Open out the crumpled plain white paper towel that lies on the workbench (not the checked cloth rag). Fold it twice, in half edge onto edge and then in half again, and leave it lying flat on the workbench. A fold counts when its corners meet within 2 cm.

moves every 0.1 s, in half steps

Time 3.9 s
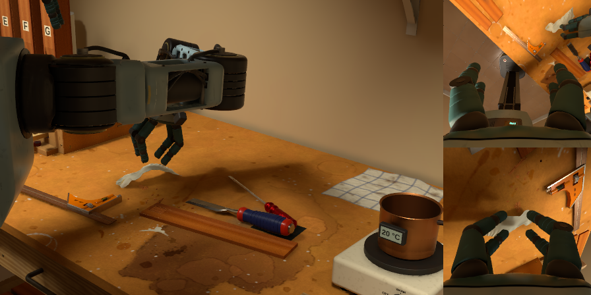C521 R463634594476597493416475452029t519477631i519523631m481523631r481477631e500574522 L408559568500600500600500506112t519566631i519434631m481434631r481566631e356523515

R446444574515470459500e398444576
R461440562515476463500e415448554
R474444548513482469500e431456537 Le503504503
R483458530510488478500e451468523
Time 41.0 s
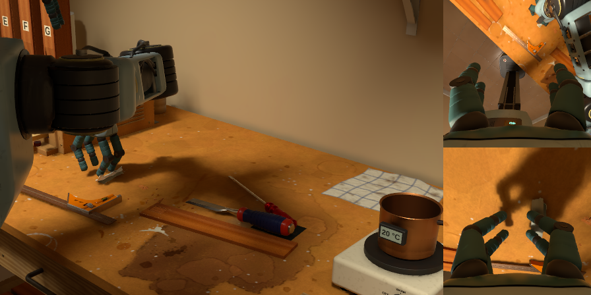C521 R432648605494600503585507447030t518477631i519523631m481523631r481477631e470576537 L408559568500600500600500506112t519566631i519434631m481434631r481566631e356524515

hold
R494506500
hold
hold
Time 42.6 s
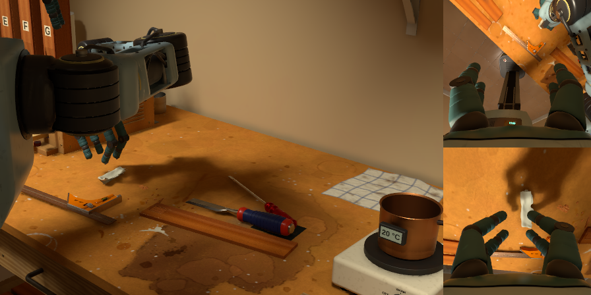C521 R436638601500600500585500447030t518477631i519524631m481523631r481477631e476570536 L409559568500600500600500506112t519566631i519434631m481434631r481566631e356524515

hold
hold
R499518504500494500500
R500538511500490500500
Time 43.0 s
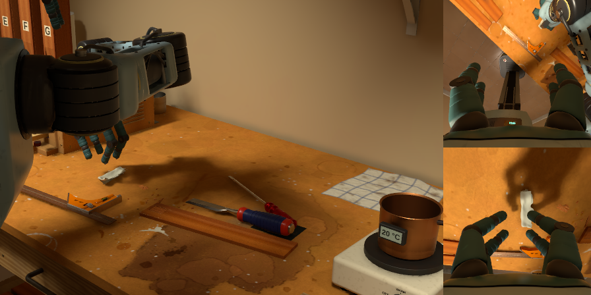C521 R436638601500600500585500448031t518477631i519524631m481523631r481477631e476570536 L408559568500600500600500506112t519566631i519434631m481434631r481566631e356524515

R498548512500490500500
R497544509
R494534504
R493530502
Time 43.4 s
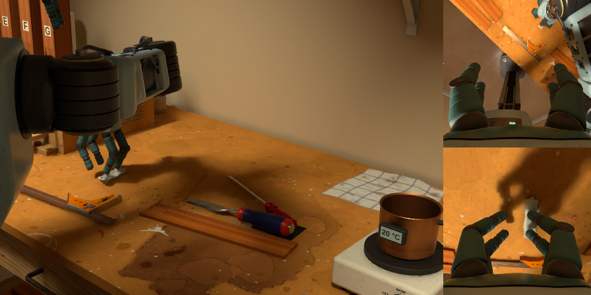C521 R436646603500600499587500452030t518477631i519524631m481523631r481477631e472574537 L408559568500600500600500506112t519566631i519434631m481434631r481566631e356524515

R494526500
R496522499
hold
R499506497
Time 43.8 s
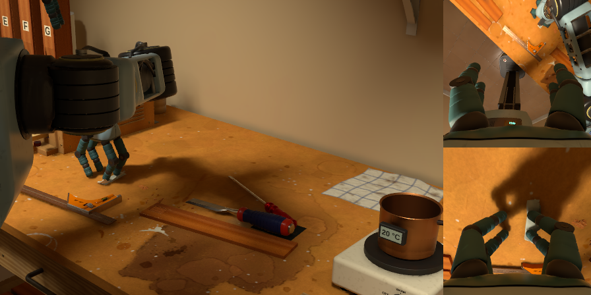C521 R436650603500600500587500452030t518477631i519524631m481523631r481477631e470576537 L408559568500600500600500506112t519566631i519434631m481434631r481566631e356524515

hold
hold
R499486497i500500501m500500501
R499468497
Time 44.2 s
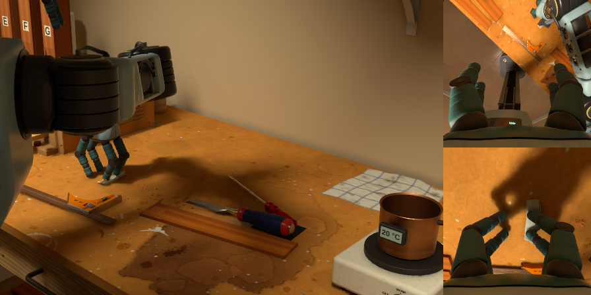C521 R436649603500600500588500452030t518477631i519524631m481523631r481477631e470576537 L408559568500600500600500506112t519566631i519434631m481434631r481566631e357524515

R499454496
R503448491
R516446474
R524450462
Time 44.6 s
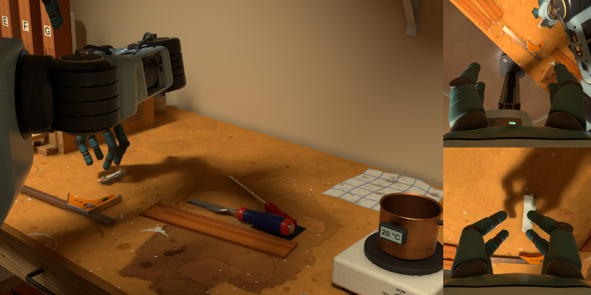C521 R437641602500600500587500452030t518477631i519524632m481523631r481477631e474572536 L408559568500600500600500506112t519566631i519434631m481434631r481566631e356524515

R523464466
hold
R503492491
hold
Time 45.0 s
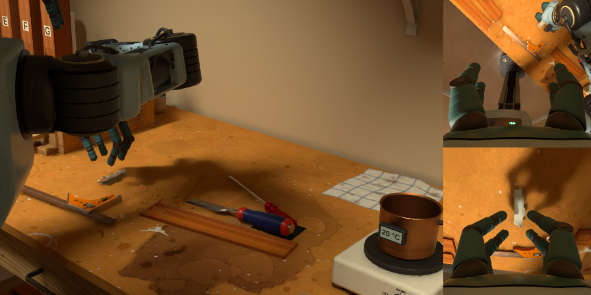C521 R440638598500600500588500452030t518477631i519524632m481523631r481477631e480569534 L409559568500600500600500506112t519566631i519434631m481434631r481566631e356524515

hold
hold
R487514502500502500500
R476530508500504500500
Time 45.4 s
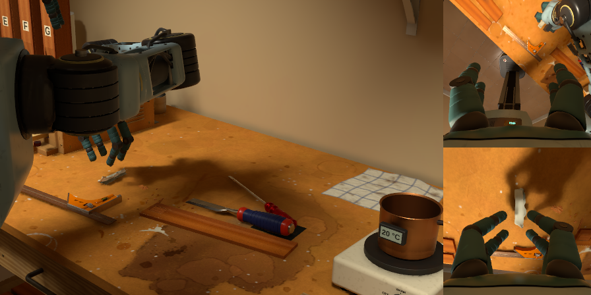C521 R439639599500600500587500451030t518477631i519524632m481523631r481477631e480570535 L409559568500600500600500506112t519566631i519434631m481434631r481566631e356524515

R466544513500506500500
R467546514
R476540508
R487534502
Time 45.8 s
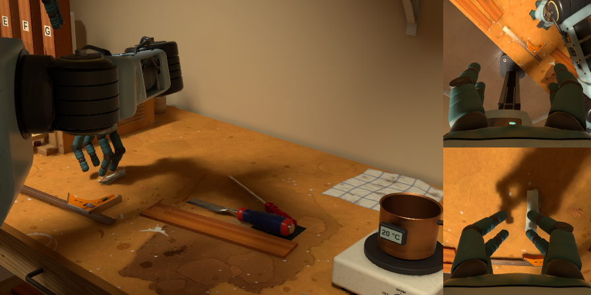C521 R434646601500600499586500449030t518477631i519524632m481523631r481477631e473574537 L408559568500600500600500506112t519566631i519434631m481434631r481566631e356524515

R496528499
R499526496
R499518497
hold
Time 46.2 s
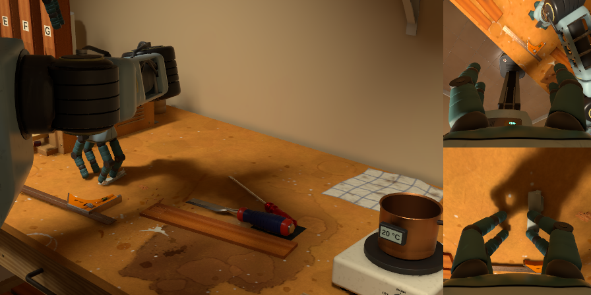C521 R434650601500600500586500449030t518477631i519523631m481523631r481477631e471576537 L408559568500600500600500506112t519566631i519434631m481434631r481566631e356524515

hold
R499506497500502500500i500500499
hold
hold
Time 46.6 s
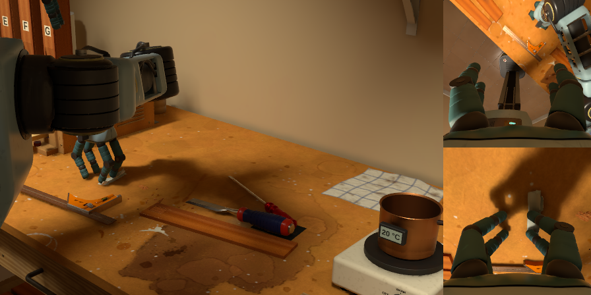C521 R434650601500600499586499448030t518477631i519523630m481523631r481477631e471576537 L408559568500600500600500506112t519566631i519434631m481434631r481566631e357524515

Rm500501500
R498496499
R501480504i500501501
R506472513
R515474524
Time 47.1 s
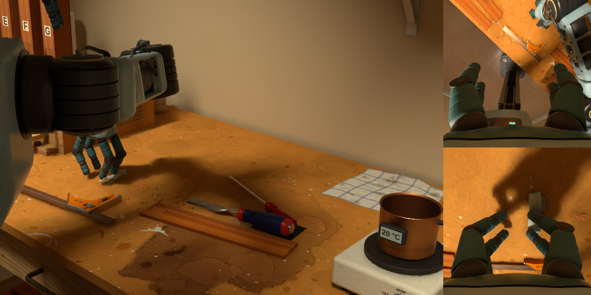C521 R435647603500600499586500448031t518477631i519524631m481524631r481477631e471575537 L408559568500600500600500506112t519566631i519434631m481434631r481566631e357524515

R516490525
R512506519
R507516511
R502522505
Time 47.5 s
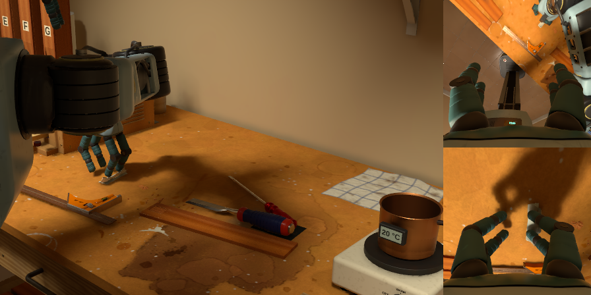C521 R437648606500600499586500448031t518477631i519524631m481524631r481477631e467576538 L408559568500600500600500506112t519566631i519434631m481434631r481566631e356524515

R502518501
hold
Ri500499500
hold
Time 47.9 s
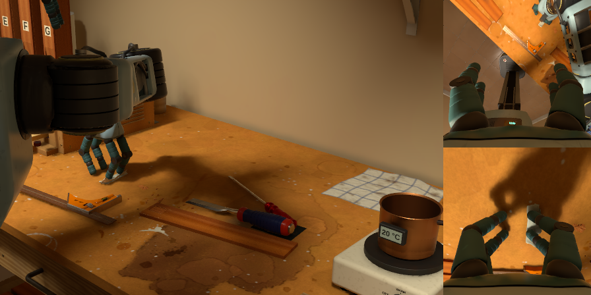C521 R437650606500600500586500448030t518477631i519523631m481524631r481477631e466577538 L408559568500600500600500506112t519566631i519434631m481434631r481566631e356524515

hold
R499486497
R499468497
R501452492m500500501
R502444482
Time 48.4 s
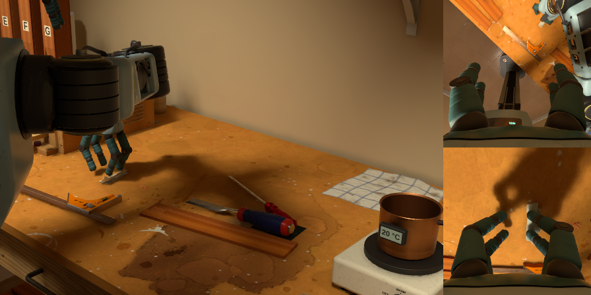C521 R437646607500600500586500448030t518477631i519523631m481524631r481477631e467575538 L408559568500600500600500506112t519566631i519434631m481434631r481566631e357524515

R509444458
R515450442
R515468448m500500499
R508482467
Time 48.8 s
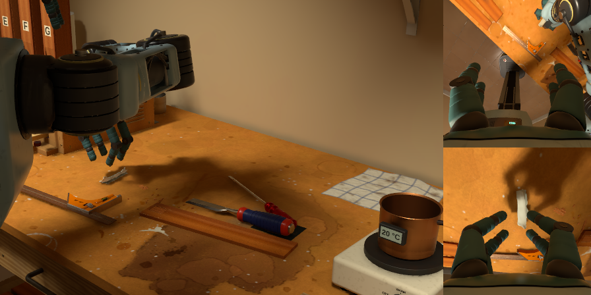C521 R439638600500600501586500448030t518477631i519523631m481524632r481477631e479570535 L408559568500600500600500506112t519566631i519434631m481434631r481566631e356524515

hold
hold
hold
hold
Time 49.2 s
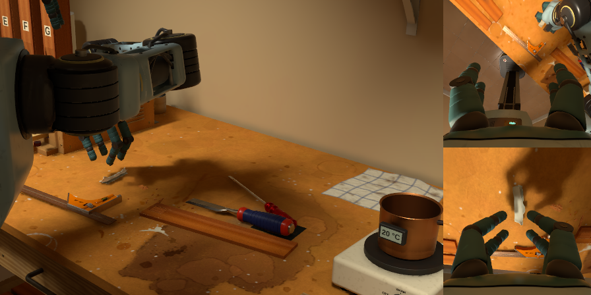C521 R439638598500600500586500448030t518477631i519523631m481524631r481477631e480570534 L408559568500600500600500506112t519566631i519434631m481434631r481566631e356524515

R487512500500496500500
R477528505500494500500
R471540504500494500500
R473542503500494500500
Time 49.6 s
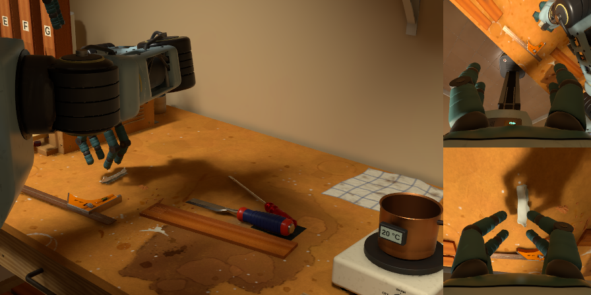C521 R437641599500600499587500451030t518477631i519523631m481524631r481477631e477572535 L409559568500600500600500506112t519566631i519434631m481434631r481566631e356524515

R485536501
R495530496
R505524493
R505520491
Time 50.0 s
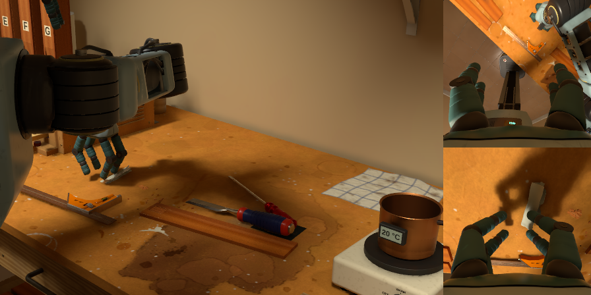C521 R435647599500600499588500452030t518477631i519523631m481524631r481477631e475574536 L408559568500600500600500506112t519566631i519434631m481434631r481566631e356524515

R506520494
R504518495
R503512497
Ri500501500
